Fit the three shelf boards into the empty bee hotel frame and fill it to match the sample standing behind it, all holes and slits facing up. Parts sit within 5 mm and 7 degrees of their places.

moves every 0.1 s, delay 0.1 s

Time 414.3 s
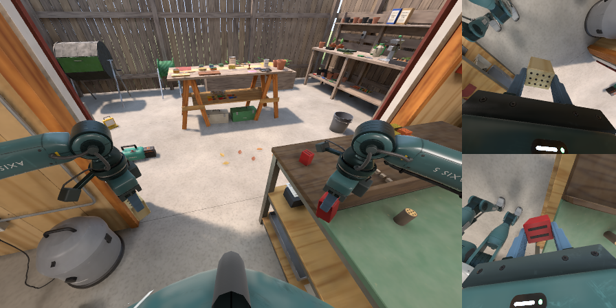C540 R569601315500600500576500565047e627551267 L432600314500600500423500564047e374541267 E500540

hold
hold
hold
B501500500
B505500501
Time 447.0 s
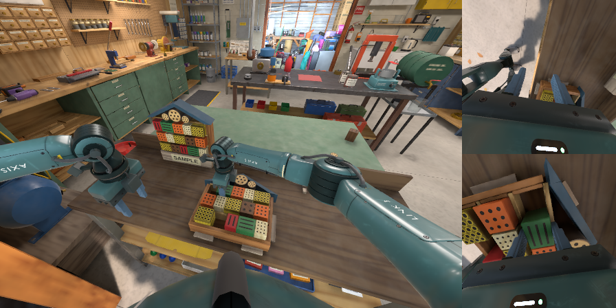C540 R494634349500600499526501596047e555566307 L432602314500600500525500597052e374541267 E500540

R500502500500500500505
R500503500
hold
R500501500
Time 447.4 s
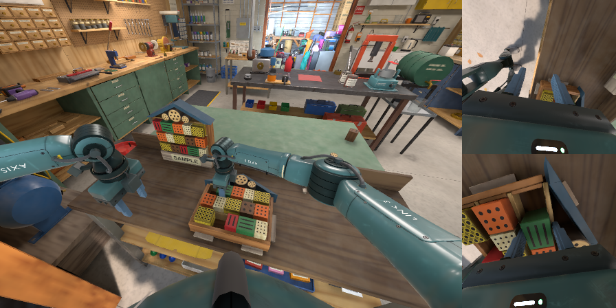C540 R494634349500600499526501596052e554566307 L432602314500600500524500597052e374541267 E500540

hold
R500500500
R500493500
R500485500
R500474500
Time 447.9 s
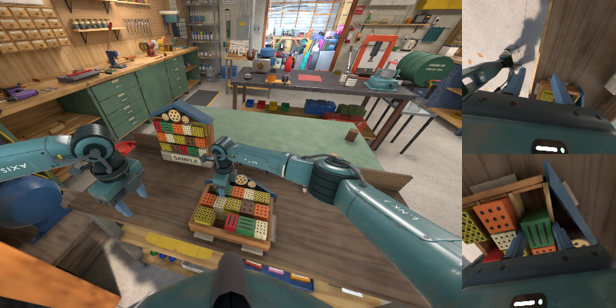C540 R494631349500600499526501596052e555565307 L432602314500600500524500597052e374541267 E500540

R502468499
R512465495
R524469489
R537478483
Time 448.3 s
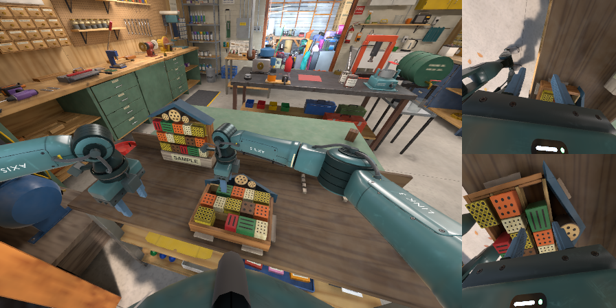C540 R499618346500600499526501596052e564559309 L432602314500600500525500597052e374541267 E500540

R546486479500500500500
R551490477
R550491477
R550491477
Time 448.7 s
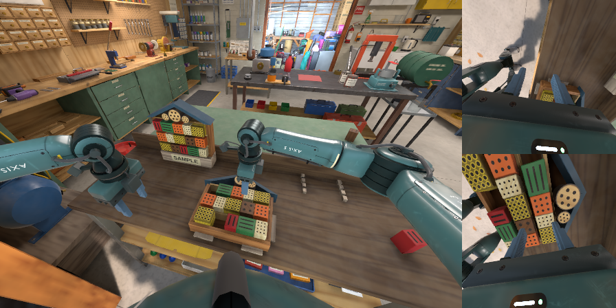C540 R519613338500600500526500596052e586558304 L432602314500600500525500597052e374541267 E500540

R551490476
R550490476500500500500
R551490477
R551491477
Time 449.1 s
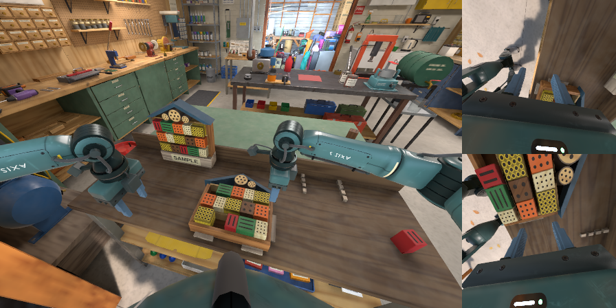C540 R540608328499600500526500596052e607555293 L432602314500600500524500597052e374541267 E500540

R551491477
R550491477
R549490477
R541492481500500499500
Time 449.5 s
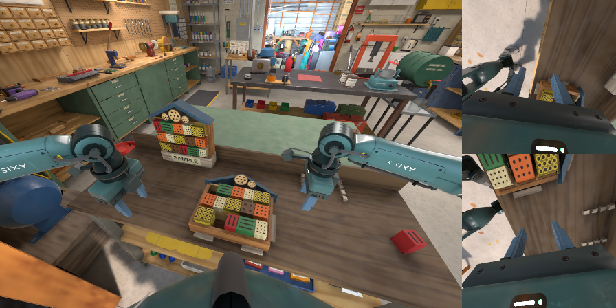C540 R561604318499600500526500596052e623551275 L432602314500600500524500597052e374541267 E500540

R530494486
R516497492
R506499497
hold
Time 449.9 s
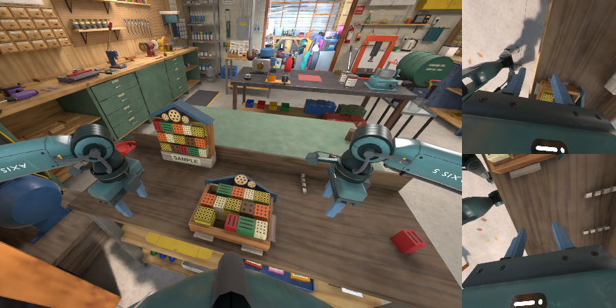C540 R569602314500600500526500597052e628548267 L432602314500600500524500597052e374541267 E500540

hold
B500499498
B500497493
B500494485
B500490476
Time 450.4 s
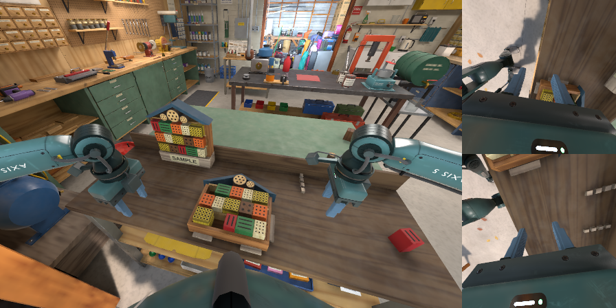C540 R569602314500600500526500596052e628548267 L432602314500600500525500597052e374541267 E500540

B499486468
B499483460
R501500500 B499480453
B499477446
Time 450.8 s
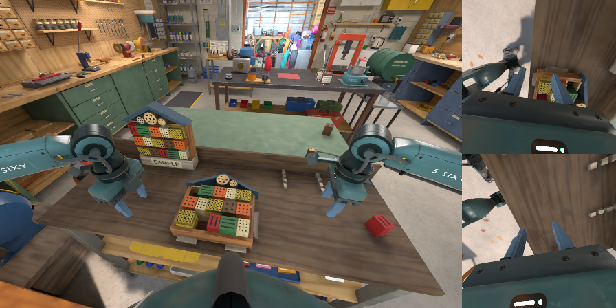C540 R569602314500600500526500596052e628548267 L432602314500600500525500597052e374541268 E500540

B499474440
B498472434
B498470430
B497468424
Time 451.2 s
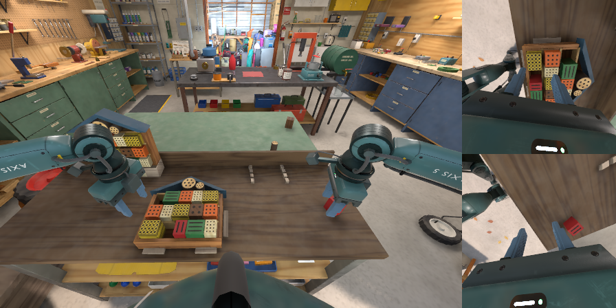C540 R569602314500600500526500596052e628548267 L432602314500600500525500597052e374541267 E500540

B497466421
B497465417
B497465416
B497464414
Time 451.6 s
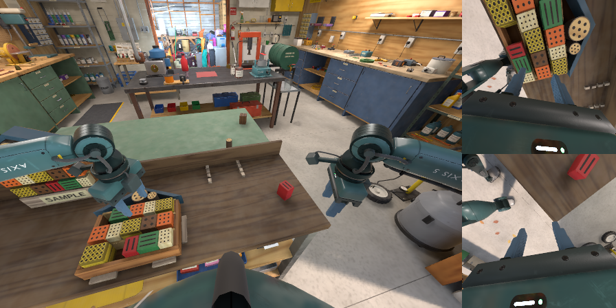C540 R569602314500600500526500596052e628548267 L432602314500600500525500597052e374541267 E500540

B497463414
B497463413
B497464414
B497465417
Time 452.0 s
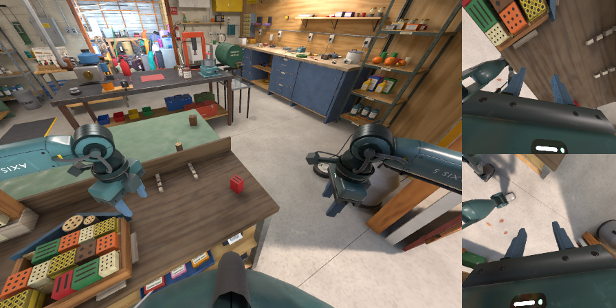C540 R569602314500600500526500596052e628548267 L432602314500600500525500597052e374541267 E500540

B497466421
B498467423
B498470428
B498472433
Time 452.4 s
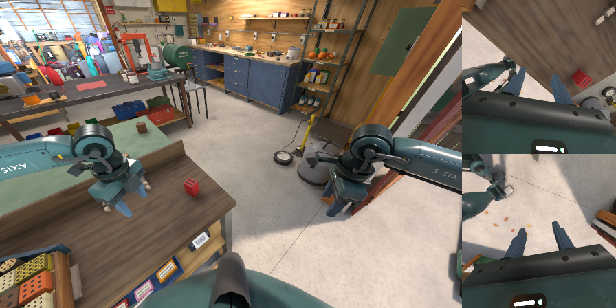C540 R569602314500600500526500596052e627548267 L432602314500600500524500597052e374541267 E500540

B498474439
B499476444
B499479451
B499482458
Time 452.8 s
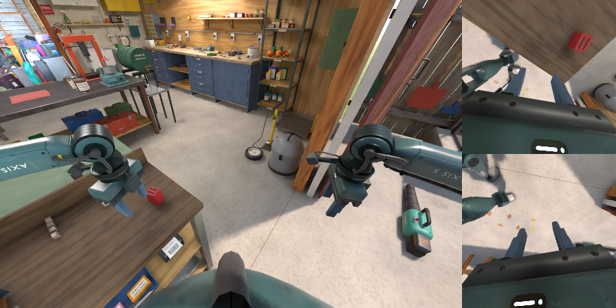C540 R569602314500600500526500596052e627548267 L432602314500600500524500597052e374541267 E500540

B499486465
B500489474
B500493482
B500496490
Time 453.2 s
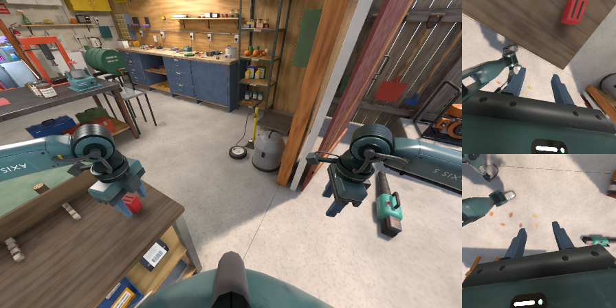C540 R569602314500600500526500596052e627548267 L432602314500600500524500597052e374541267 E500540

B502498497
B509497500
B518493499
B528489498
